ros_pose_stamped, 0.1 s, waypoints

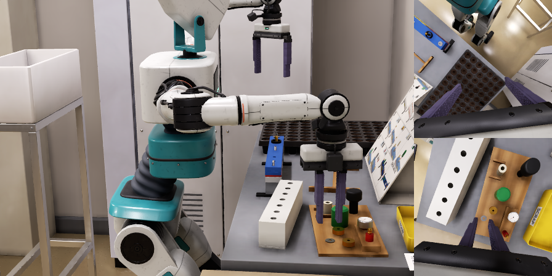R 423 -520 67, -1 1 -100, 99 10 0, 32. L 322 355 261, 0 0 -100, -70 71 0, 128. Base. Camera 252 -1898 615, -7 96 -25, 100 7 -3
right_pose: {position: {x: 0.4231, y: -0.5197, z: 0.0669}, orientation: {x: -0.670, y: -0.742, z: -0.003, w: 0.007}}
right_gripper: {position: 0.0315}
left_pose: {position: {x: 0.3222, y: 0.3553, z: 0.2614}, orientation: {x: -0.380, y: 0.925, z: -0.002, w: 0.000}}
left_gripper: {position: 0.1280}
base: {forward: 0.0000, left: 0.0000, turn_left: 0.000}

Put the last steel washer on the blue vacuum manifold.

right_pose: {position: {x: 0.4250, y: -0.5226, z: 0.0563}, orientation: {x: -0.670, y: -0.742, z: 0.000, w: 0.002}}
left_pose: {position: {x: 0.3220, y: 0.3556, z: 0.2613}, orientation: {x: -0.380, y: 0.925, z: -0.002, w: 0.000}}
base: {forward: 0.0001, left: 0.0000, turn_left: 0.000}
